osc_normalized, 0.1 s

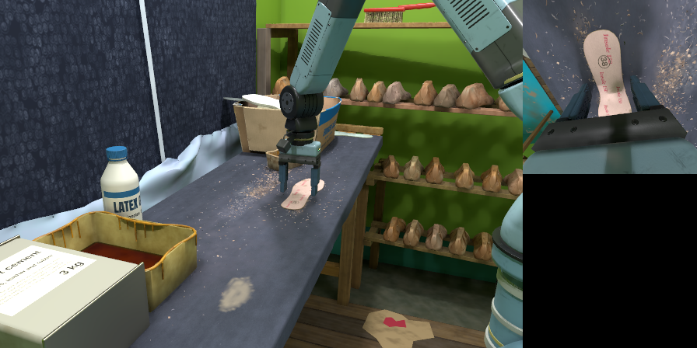R 668 216 26, 0 0 -100, 70 71 0, 71. Camera -236 721 403, 87 -38 -31, -40 -92 0

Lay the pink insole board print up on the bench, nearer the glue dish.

[-0.001, -0.005, 0.126, 0.000, 0.000, 0.000, -0.99]
